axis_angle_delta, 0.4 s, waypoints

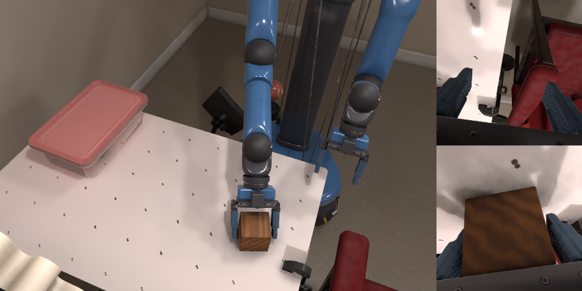R 784 19 35, 61 24 -76, -38 93 0, 94. L 557 179 101, 40 0 -92, 0 100 0, 94. Camera 1279 86 881, -64 -23 -73, -37 93 3

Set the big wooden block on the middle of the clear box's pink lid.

right position: 0.0 0.0 0.0; gripper: 5.4
left position: 0.0 0.0 0.0
